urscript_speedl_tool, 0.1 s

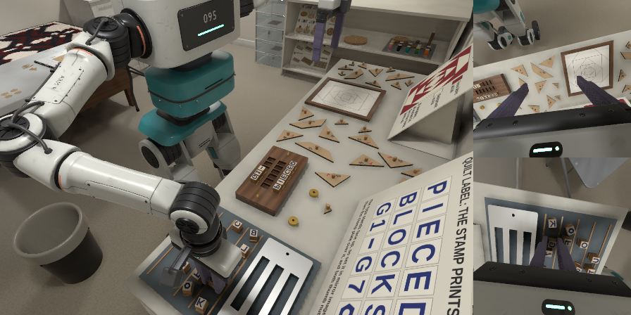R -73 577 243, 0 100 0, -83 0 56, 24. L 286 350 904, 0 100 0, 63 0 77, 128. Base. Camera 1387, -3 67 74, 100 4 0

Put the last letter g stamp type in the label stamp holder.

speedl(in_tool([0.000, 0.000, 0.000, 0.00, 0.00, 0.00]), a=5) # right
rq_move(231) # right
speedl(in_tool([0.000, 0.000, 0.000, 0.00, 0.00, 0.00]), a=5) # left
rq_move(0) # left
set_base([0.000, 0.000, 0.00])
